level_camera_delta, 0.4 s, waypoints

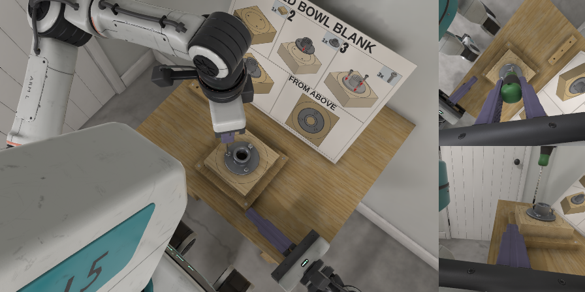R 35 789 115, -69 17 71, 72 0 70, 0. L -17 609 255, 0 100 0, -16 0 99, 31. Base. Camera 1641, -5 94 34, 100 5 0

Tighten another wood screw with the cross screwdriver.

R500500500 L500499502500408500469 B500500500
